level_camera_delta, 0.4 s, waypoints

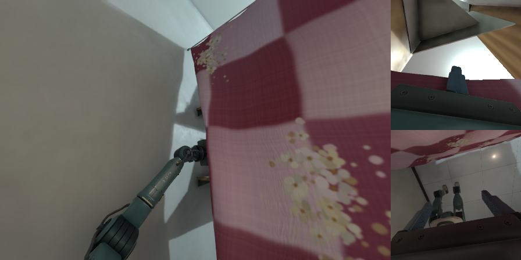R 370 222 47, 0 100 0, 73 0 -68, 110. L 127 -93 637, 84 -15 53, -13 -99 -8, 0. Base. Head 43 -17. Camera 1481, 0 -30 95, 100 0 0

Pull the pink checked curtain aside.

R500500500 L556501466500516500500
